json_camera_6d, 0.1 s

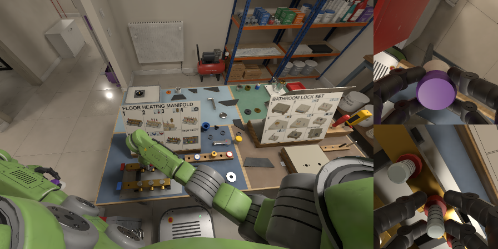R -194 210 764, 0 58 82, 40 -75 53, 17, tips 18 -17 146, 18 16 146, -18 16 147, -18 -16 147. L -580 261 603, 0 58 81, -60 -65 47, 21, tips 18 19 145, 18 -18 145, -18 -17 145, -18 18 145. Base. Head -6 54. Camera 844, 0 -58 -81
{"right": {"position": [-0.194, 0.210, 0.764], "rotation": [-0.914, -0.333, 0.231, 0.405, -0.747, 0.527], "gripper": 0.017, "thumb": [0.018, -0.017, 0.146], "index": [0.018, 0.016, 0.146], "middle": [-0.018, 0.016, 0.147], "ring": [-0.018, -0.016, 0.147]}, "left": {"position": [-0.580, 0.261, 0.603], "rotation": [-0.803, 0.485, -0.348, -0.596, -0.652, 0.468], "gripper": 0.021, "thumb": [0.018, 0.019, 0.145], "index": [0.018, -0.018, 0.145], "middle": [-0.018, -0.017, 0.145], "ring": [-0.018, 0.018, 0.145]}, "base": [0.000, 0.000, 0.000], "head": [-0.100, 0.950]}

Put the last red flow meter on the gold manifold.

{"right": {"position": [-0.194, 0.215, 0.770], "rotation": [-0.998, -0.047, 0.029, 0.055, -0.816, 0.576], "gripper": 0.017, "thumb": [0.018, -0.017, 0.146], "index": [0.018, 0.017, 0.147], "middle": [-0.018, 0.017, 0.147], "ring": [-0.018, -0.016, 0.146]}, "left": {"position": [-0.580, 0.260, 0.603], "rotation": [-0.803, 0.485, -0.348, -0.596, -0.653, 0.467], "gripper": 0.007, "thumb": [0.017, 0.003, 0.139], "index": [0.027, 0.007, 0.133], "middle": [-0.009, 0.006, 0.134], "ring": [-0.009, -0.007, 0.133]}, "base": [0.000, 0.000, 0.000], "head": [-0.100, 0.949]}
